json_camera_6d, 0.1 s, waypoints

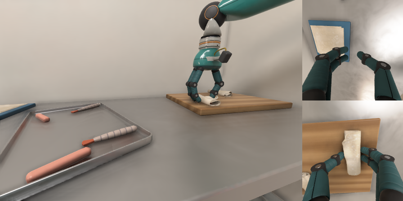R 176 -12 394, -1 98 21, -98 4 -21, 38, tips 0 -28 146, 12 27 147, -12 27 147. L -423 -20 203, -6 92 40, 29 40 -87, 21, tips 0 20 145, 12 -19 147, -12 -18 147. Base. Head -18 12. Camera 957, 0 -98 -21
{"right": {"position": [0.176, -0.012, 0.394], "rotation": [0.211, 0.205, -0.956, -0.978, 0.038, -0.207], "gripper": 0.038, "thumb": [0.000, -0.028, 0.146], "index": [0.012, 0.027, 0.147], "middle": [-0.012, 0.027, 0.147]}, "left": {"position": [-0.423, -0.020, 0.203], "rotation": [0.956, -0.063, 0.287, 0.288, 0.398, -0.871], "gripper": 0.021, "thumb": [0.000, 0.020, 0.145], "index": [0.012, -0.019, 0.147], "middle": [-0.012, -0.018, 0.147]}, "base": [0.000, 0.000, 0.000], "head": [-0.313, 0.209]}

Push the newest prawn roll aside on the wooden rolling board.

{"right": {"position": [0.176, -0.012, 0.394], "rotation": [0.211, 0.204, -0.956, -0.977, 0.030, -0.209], "gripper": 0.038, "thumb": [0.000, -0.028, 0.145], "index": [0.012, 0.027, 0.147], "middle": [-0.012, 0.027, 0.147]}, "left": {"position": [-0.423, -0.020, 0.203], "rotation": [0.956, -0.063, 0.287, 0.288, 0.398, -0.871], "gripper": 0.021, "thumb": [0.000, 0.019, 0.146], "index": [0.012, -0.019, 0.147], "middle": [-0.012, -0.018, 0.147]}, "base": [0.000, 0.000, 0.000], "head": [-0.312, 0.209]}
